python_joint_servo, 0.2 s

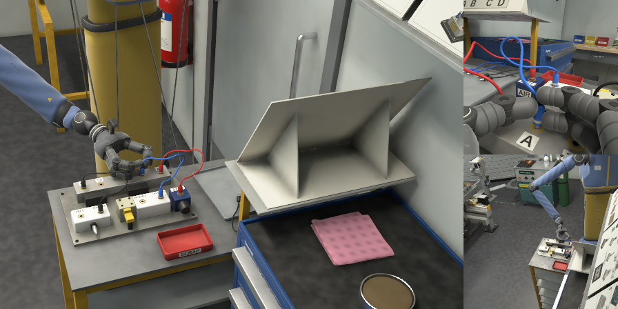R joints 30 66 -93 106 57 -13 145, 707 -404 81, 98 19 -12, 19 -98 1, 0, tips 0 -15 159, 15 4 160, -15 12 160. Torso joints 908. Base. Camera 1937 -1088 1116, -63 52 -57, 60 80 6
arm.servo_j([0.531, 1.146, -1.621, 1.850, 0.987, -0.231, 2.535])
arm.gripper.move(0.000)
arm.move_thumb(0.000, -0.015, 0.159)
arm.move_index(0.015, 0.004, 0.160)
arm.move_middle(-0.015, 0.012, 0.160)
torso.move(0.908)
base.move(0.000, 0.000, 0.000)

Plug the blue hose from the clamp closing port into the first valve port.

arm.servo_j([0.520, 1.133, -1.620, 1.825, 0.993, -0.221, 2.540])
arm.move_thumb(0.000, -0.006, 0.154)
arm.move_index(0.015, -0.001, 0.156)
arm.move_middle(-0.015, 0.003, 0.156)
